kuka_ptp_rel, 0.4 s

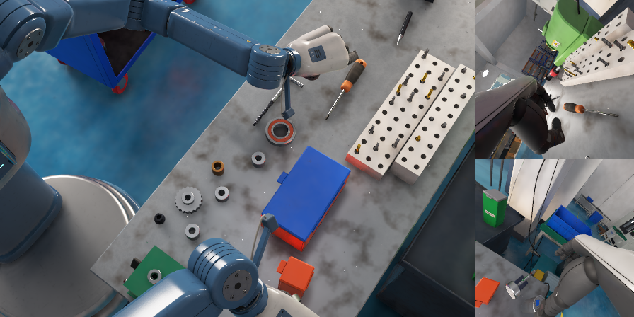R joints 100 9 -98 85 -117 76 -98, 805 142 303, 0 0 -100, 100 0 0, 136, tips 21 -15 175, 30 148 177, 6 149 178, -18 150 173, -40 147 146. L joints -15 43 20 116 -8 -86 43, 509 771 98, -11 46 -88, -62 -72 -31, 7, tips 24 -46 155, 25 -87 157, 9 -62 105, -14 -57 94, -30 -55 85. Torso joints 379. Camera 822 10 1370, -26 30 -92, 81 59 -3

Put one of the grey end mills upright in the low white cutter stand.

L: PTP_REL {A1 0.89, A2 -5.87, A3 5.03, A4 1.82, A5 1.11, A6 -7.57, A7 5.78}
